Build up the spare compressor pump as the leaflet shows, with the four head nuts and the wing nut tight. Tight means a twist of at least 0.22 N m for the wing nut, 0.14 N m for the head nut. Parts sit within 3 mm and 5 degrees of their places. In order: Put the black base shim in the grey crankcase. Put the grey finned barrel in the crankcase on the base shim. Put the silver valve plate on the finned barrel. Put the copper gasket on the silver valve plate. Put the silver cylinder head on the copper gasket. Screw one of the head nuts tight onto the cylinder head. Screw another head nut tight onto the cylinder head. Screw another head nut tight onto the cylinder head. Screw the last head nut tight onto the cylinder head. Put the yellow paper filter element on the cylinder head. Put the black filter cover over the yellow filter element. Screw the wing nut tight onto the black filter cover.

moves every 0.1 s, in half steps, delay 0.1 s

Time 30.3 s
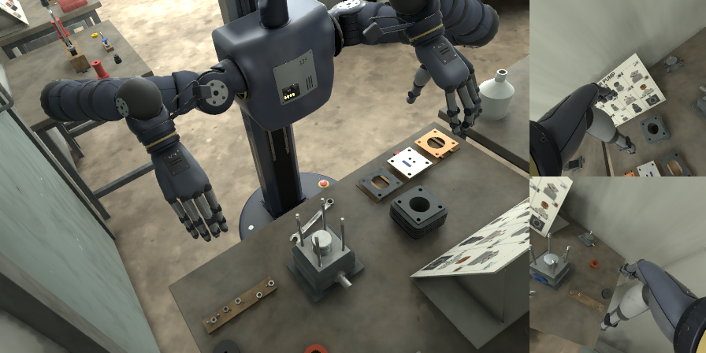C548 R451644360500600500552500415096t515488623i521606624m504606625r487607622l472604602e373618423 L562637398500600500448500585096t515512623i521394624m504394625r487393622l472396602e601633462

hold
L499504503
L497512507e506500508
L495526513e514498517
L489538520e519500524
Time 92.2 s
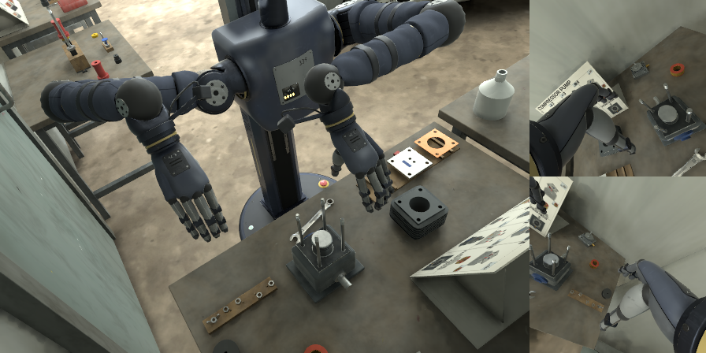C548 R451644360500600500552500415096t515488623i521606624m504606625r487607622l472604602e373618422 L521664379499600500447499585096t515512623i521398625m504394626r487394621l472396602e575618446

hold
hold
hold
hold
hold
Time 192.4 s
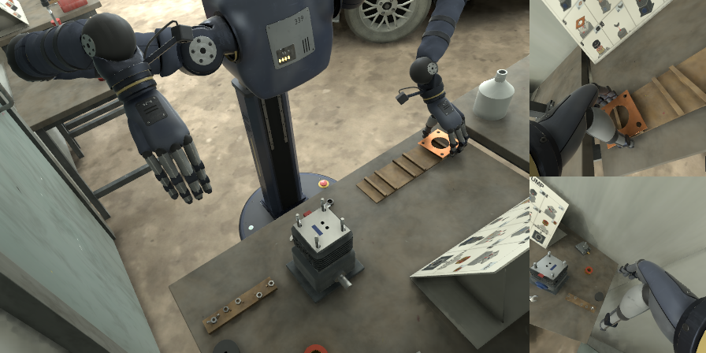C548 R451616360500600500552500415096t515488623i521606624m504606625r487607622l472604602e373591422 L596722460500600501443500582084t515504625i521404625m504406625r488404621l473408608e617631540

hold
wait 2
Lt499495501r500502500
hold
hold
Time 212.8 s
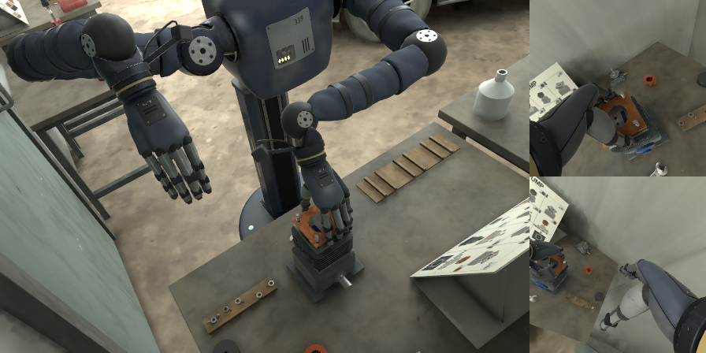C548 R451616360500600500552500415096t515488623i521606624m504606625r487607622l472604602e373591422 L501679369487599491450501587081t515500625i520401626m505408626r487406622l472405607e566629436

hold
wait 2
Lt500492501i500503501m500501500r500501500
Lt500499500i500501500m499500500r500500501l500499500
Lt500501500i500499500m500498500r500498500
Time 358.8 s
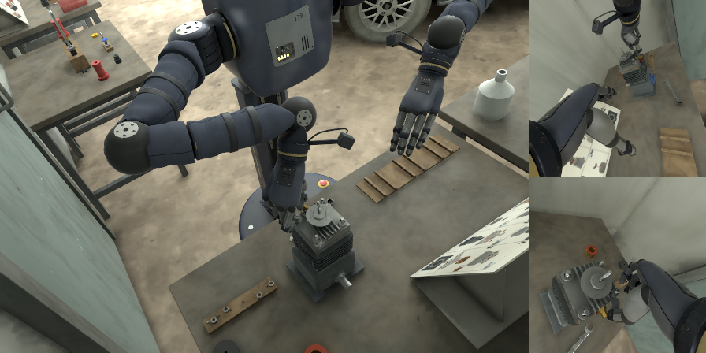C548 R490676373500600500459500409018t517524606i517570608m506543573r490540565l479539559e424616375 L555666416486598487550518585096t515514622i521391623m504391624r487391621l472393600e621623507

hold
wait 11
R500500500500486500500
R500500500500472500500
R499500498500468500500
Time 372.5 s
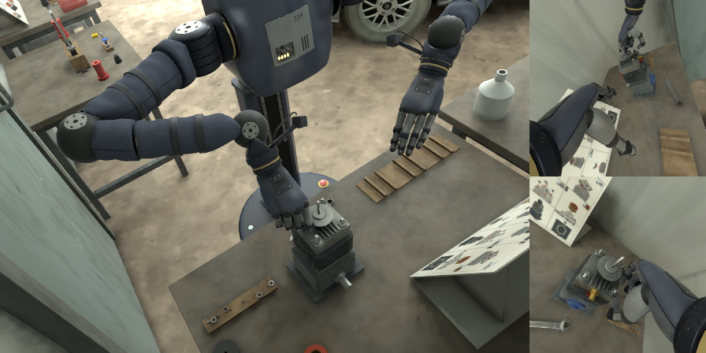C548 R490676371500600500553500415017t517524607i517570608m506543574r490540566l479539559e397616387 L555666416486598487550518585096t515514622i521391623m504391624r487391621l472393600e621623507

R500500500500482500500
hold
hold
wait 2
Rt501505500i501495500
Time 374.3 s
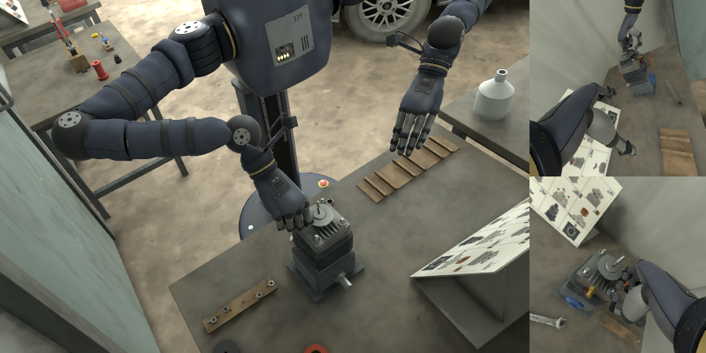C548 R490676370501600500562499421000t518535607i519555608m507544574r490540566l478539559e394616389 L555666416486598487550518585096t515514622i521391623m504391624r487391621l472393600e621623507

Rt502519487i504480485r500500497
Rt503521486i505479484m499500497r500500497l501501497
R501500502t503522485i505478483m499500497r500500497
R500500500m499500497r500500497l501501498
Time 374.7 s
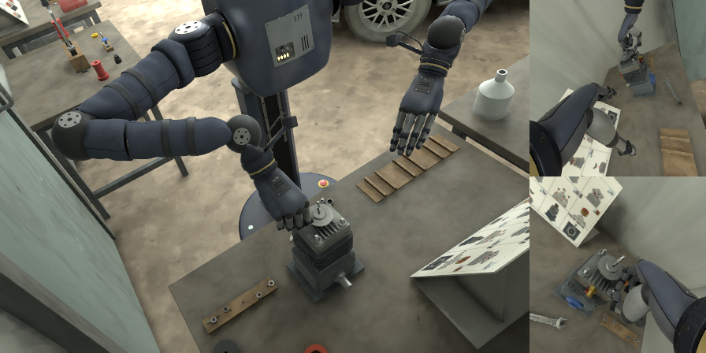C548 R490676371501600500562499422000t518537606i519553608m507544571r490540563l478540556e394616389 L555666416486598487550518585096t515514622i521391623m504391624r487391621l472393600e621623507

Rt503522484m499500497r500500497l501501498
Rm499500497l500501498
Rm499500497r499500497l500501498
hold
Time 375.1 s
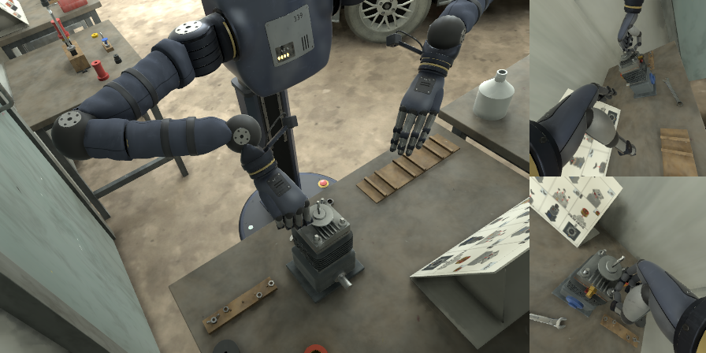C548 R490675371501600500562499422000t518536607i519552609m507545569r491540560l478541554e394616389 L555666416486598487550518585096t515514622i521391623m504391624r487391621l472393600e621623507

Ri505479481m499500497r500501498l501501498
hold
R500500500
Rm499500497r499501499l501500499
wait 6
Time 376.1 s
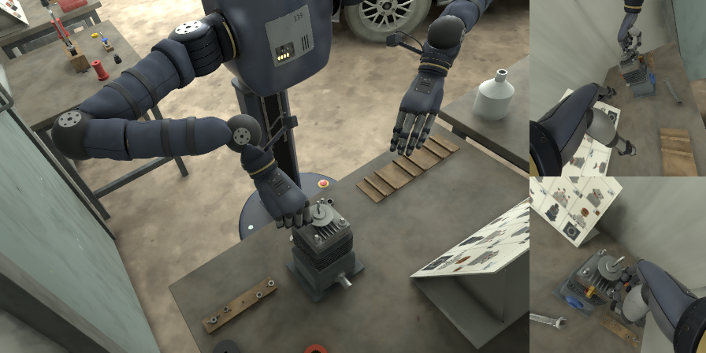C548 R490675370500600500562500422000t518536607i519552609m507546565r490541557l477542551e394616389 L555666416486598487550518585096t515514622i521391623m504391624r487391621l472393600e621623507

hold
hold
hold
hold
Rm500499498r500502499
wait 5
R500500500500502500500
R498500501500506500500
R498500501500508500500
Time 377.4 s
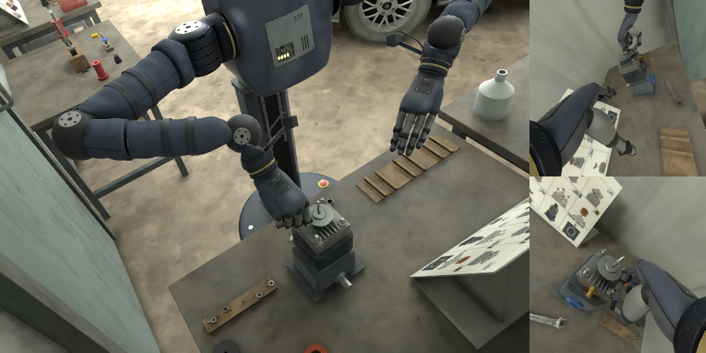C548 R490675370500600500561499421000t518536607i519552609m507546563r491543556l477542551e394616389 L555666416486598487550518585096t515514622i521391623m504391624r487391621l472393600e621623507

R500500500500508500500
R500500500500508500500
R500500500500506500500
R500500500501506502500
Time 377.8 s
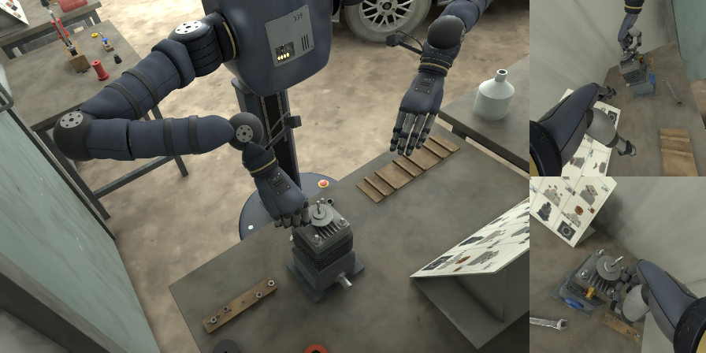C548 R490675371501600500556499417000t518537607i519552609m507546563r491543556l477542551e395616389 L555666416486598487550518585096t515514622i521391623m504391624r487391621l472393600e621623507

R500500500501508502500
R500500500500508500500
R500500500500508500500
R500500500500508500500
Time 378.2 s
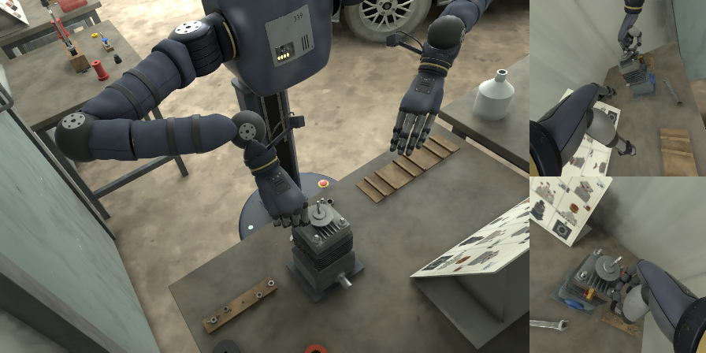C548 R490675371500600500552500414000t517537607i519552609m507545563r491543556l477542551e396616388 L555666416486598487550518585096t515514622i521391623m504391624r487391621l472393600e621623507

R500500500500508500500
R500500500500508500500
R500500500500508500500
R500500500500508500500
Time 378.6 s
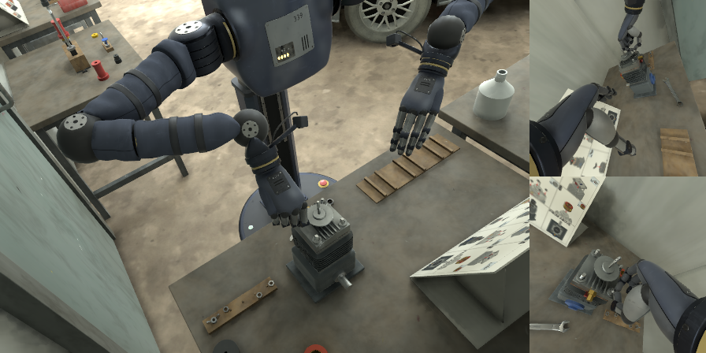C548 R490675371500600500546500411000t517537607i519552609m507545562r491543556l477542551e397616387 L555666416486598487550518585096t515514622i521391623m504391624r487391621l472393600e621623507

R500500500500508500500
R500500500500508500500
R502500499500506500500
R502500499500506500500
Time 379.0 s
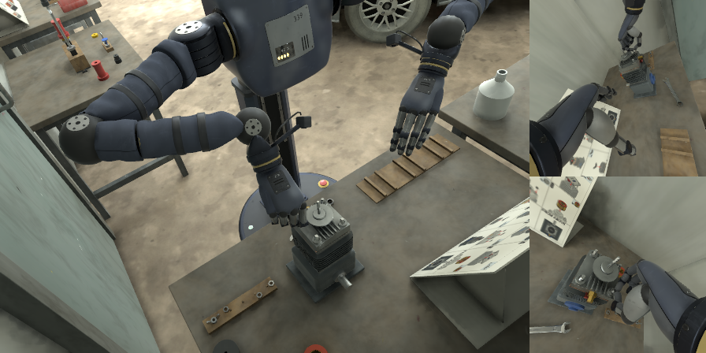C548 R490675371500600500541500409000t516537607i519552608m507545562r491543556l477542551e399616386 L555666416486598487550518585096t515514622i521391623m504391624r487391621l472393600e621623507

R502500499500508500500
R502500499500508500500
R502500499500508500500
R502500499500508500500
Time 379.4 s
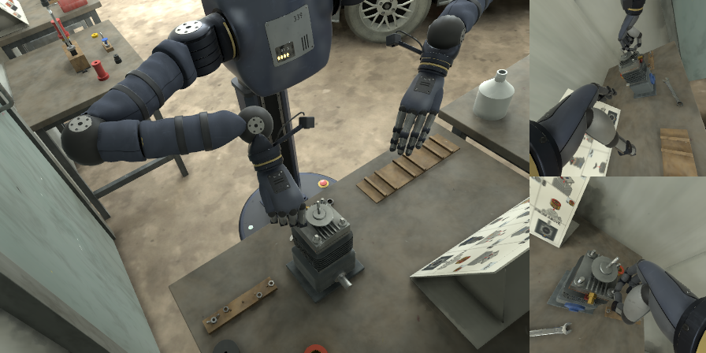C548 R490675371501600500536500407000t516537607i519552608m507545562r491543556l477542551e400616385 L555666416486598487550518585096t515514622i521391623m504391624r487391621l472393600e621623507

R502500499501508502500
R501500502503508501500t506522485i505478481l501500500
R501500502500506500500t506520488i505479484
R501500502500506500500t506515492i504483488m500500499r499501499l500500499
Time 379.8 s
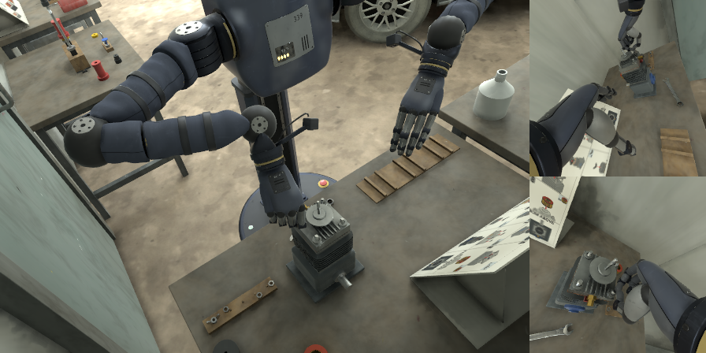C548 R490676371500600501530500405000t513540604i520551607m507545562r491543556l477542551e402616384 L555666416486598487550518585096t515514622i521391623m504391624r487391621l472393600e621623507

R498500501500506500500t506514493i503484489
R500500500500500500500t507516491i504482486m499500500
Rl502500500
Rr499500501
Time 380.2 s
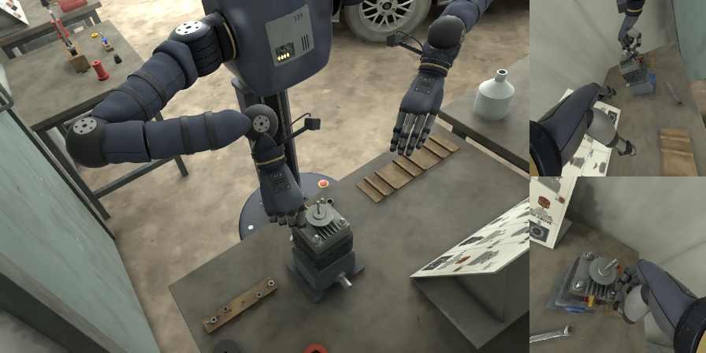C548 R490676371500600500528500404000t513539604i520550608m507545562r490543555l476542551e402617384 L555666416486598487550518585096t515514622i521391623m504391624r487391621l472393600e621623507

hold
Rl501500500
hold
Rt506512494i503487490m500499502r500500501l501499501
Rt505500500i500502497m500498507r500499505l502498504
Rt504488502i498516499m500500508r500499505l502499505
Rt504486503i497519500m499500508r500497507l502498506
Rt502485504m499500506r500498506l502499505
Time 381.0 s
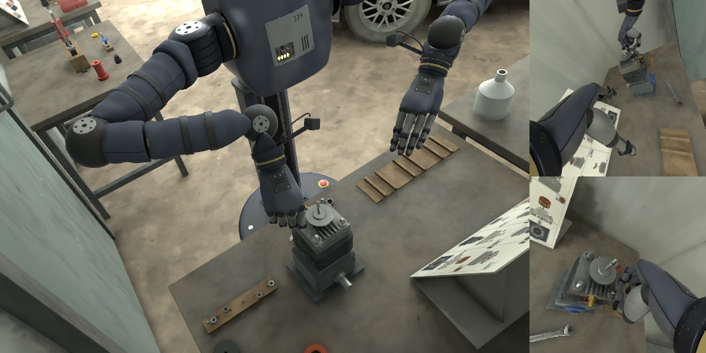C548 R490676370500600500528500404000t515538604i519554606m507544568r490542560l477540555e402617384 L555666416486598487550518585096t515514622i521391623m504391624r487391621l472393600e621623507

Rt501492501
Rt501497500
Rt500500499
hold
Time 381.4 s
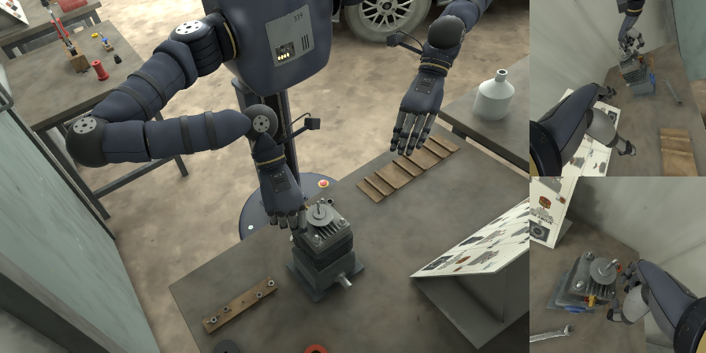C548 R490675371500600500529500404018t517523607i517570608m506544574r490540566l479539560e402617384 L555666416486598487550518585096t515514622i521391623m504391624r487391621l472393600e621623507

hold
hold
hold
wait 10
R500500500500506500500
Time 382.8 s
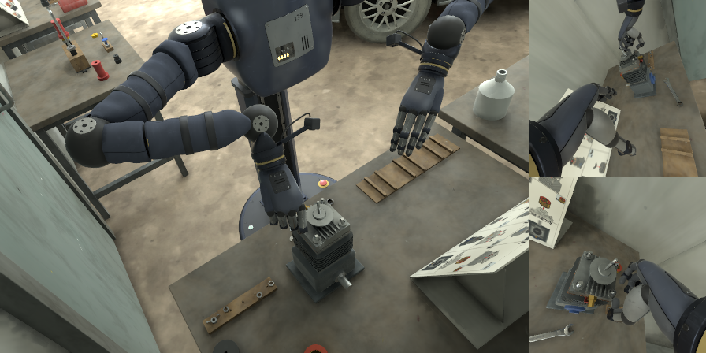C548 R490676371500600500529500404018t517524606i517570608m506544574r490540566l479539560e402617384 L555666416486598487550518585096t515514622i521391623m504391624r487391621l472393600e621623507

R498500501500512500500
R498500501500516500500
R498500501500516500500
R500500500500516500500
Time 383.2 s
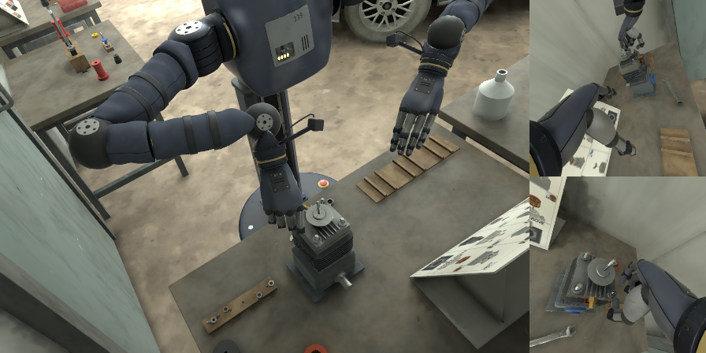C548 R489675371501600500520500402018t517524606i517570608m506544574r490540566l479539560e404617383 L555666416486598487550518585096t515514622i521391623m504391624r487391621l472393600e621623507

R498500501500516500500
R498500501500514500500
R501498502500514500500
R501498502500516500500
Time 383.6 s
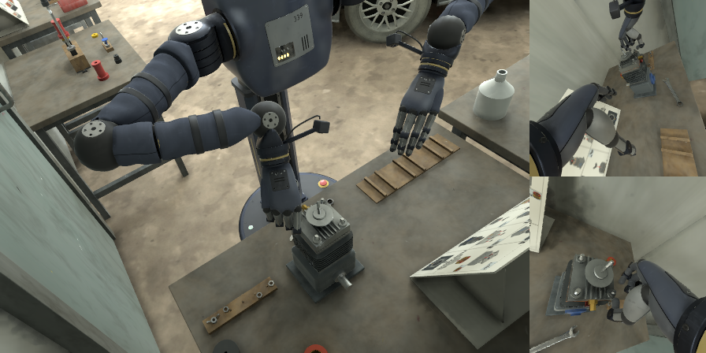C548 R489676371501600500508500400018t517524606i517570608m506544574r490540566l479539560e407617381 L555666416486598487550518585096t515514622i521391623m504391624r487391621l472393600e621623507

R500500500500516500500
R500502500501514502500
R500500500501514502500
hold
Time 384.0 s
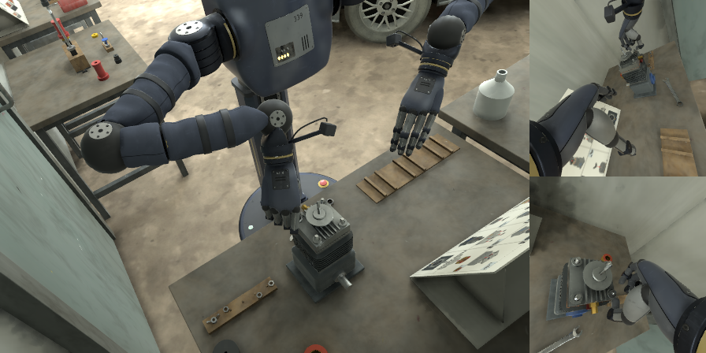C548 R489676371500600500497501400018t517524606i517570608m506544574r490540566l479539560e411617380 L555666416486598487550518585096t515514622i521391623m504391624r487391621l472393600e621623507

hold
hold
Rt501505500i501495500
hold
Ri501495500
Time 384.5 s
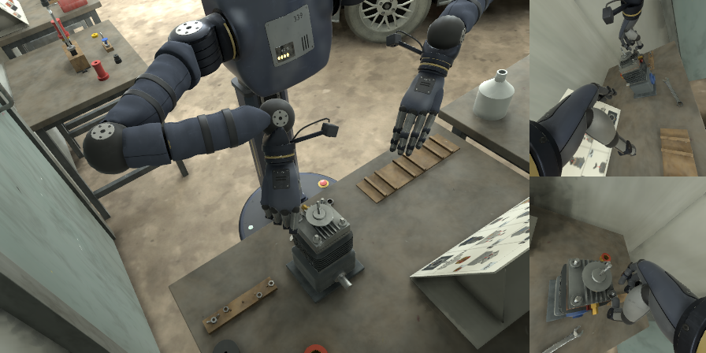C548 R489675371500600500495500400014t517526606i517567608m506544574r490540566l479539560e412618379 L555666416486598487550518585096t515514622i521391623m504391624r487391621l472393600e621623507

Ri500495500
R500500500t500501500i500495500
Rt500502500i501495500
Rt500503500i501495500
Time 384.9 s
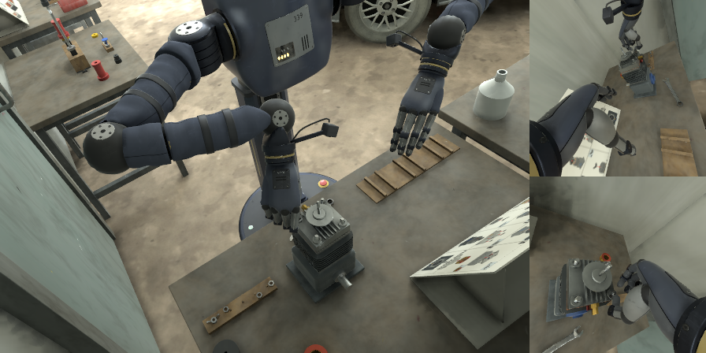C548 R489675371500600500495500400008t518529606i518562608m506544574r490540566l479539560e412618379 L555666416486598487550518585096t515514622i521391623m504391624r487391621l472393600e621623507

Rt500504500i501495500
Rt500504500i500495500
Rt500499500i500494499
Rt500498500i500494499
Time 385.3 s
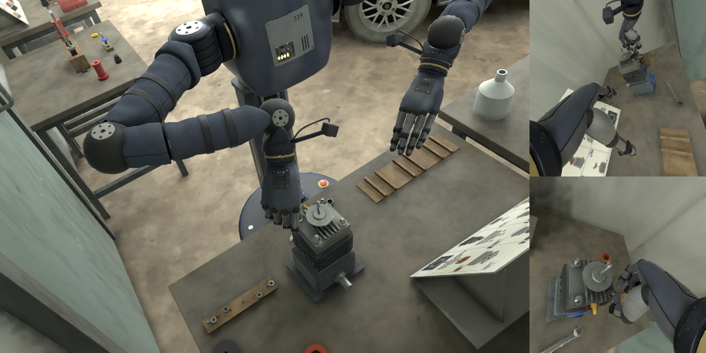C548 R489675371500600500495500400003t518533607i519558609m506543573r490540566l478539560e412618379 L555666416486598487550518585096t515514622i521391623m504391624r487391621l472393600e621623507

Ri500494499
Rt500502499i500497498
Rt501511496i501490493m500501500r500501498l501500498
Rt502517492i503484489m500501498r500500497l501500497
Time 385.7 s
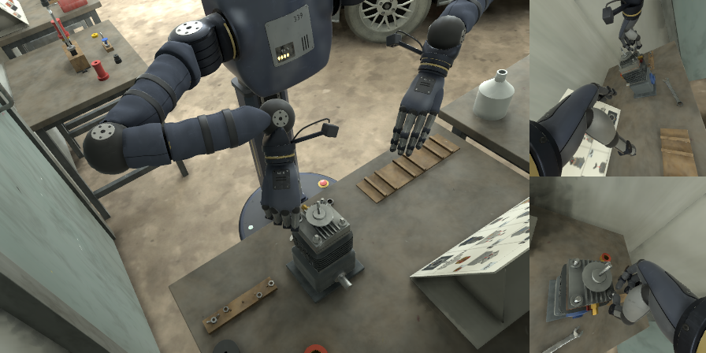C548 R489675371500600501495501400002t517532606i519557609m507542572r490540566l478539560e412618379 L555666416486598487550518585096t515514622i521391623m504391624r487391621l472393600e621623507

Rt502515493i503486491m500501498r500500497
Rt502514492i503488493m499502499r500500497l501501498
R499500496t502515491i503487492l501501498
R501500497m499501499r500501497l501501498
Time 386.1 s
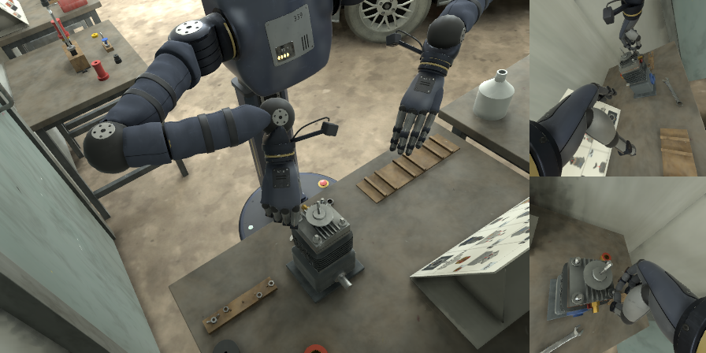C548 R489675372500600501495501400000t518535606i519552606m508542568r491540562l478540556e412618379 L555666416486598487550518585096t515514622i521391623m504391624r487391621l472393600e621623507

Rt502516490i503486491m499501499l500501498
Ri503486490l500501498
Rt502517489i503485490m499501499r499501498
hold
R500500500t502518488i503484488m499501498r499501499l501500499
hold
